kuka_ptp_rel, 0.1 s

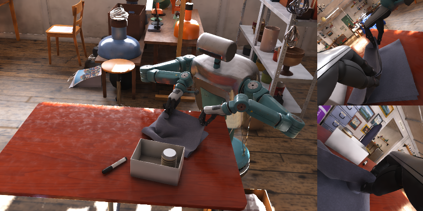R joints 111 20 -79 126 26 -96 82, 592 14 834, 45 12 -88, 86 22 47, 0, tips 16 36 126, 21 51 126, 5 50 125. L joints 89 73 -43 127 101 -60 2, 526 197 842, 8 -26 -96, -60 76 -26, 0, tips 15 -37 126, 21 -52 126, 5 -51 125. Torso joints 33. Camera 1559 921 1684, -59 -61 -52, -74 67 5

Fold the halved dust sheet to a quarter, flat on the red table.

R: PTP_REL {A1 -0.13, A2 0.02, A3 -0.14, A4 0.74, A5 1.13, A6 -1.08, A7 0.68}
R: GRIP(0.3)
L: PTP_REL {A1 0.43, A2 -0.46, A3 -0.94, A4 2.25, A5 -3.19, A6 -1.23, A7 3.84}
L: GRIP(0.0)
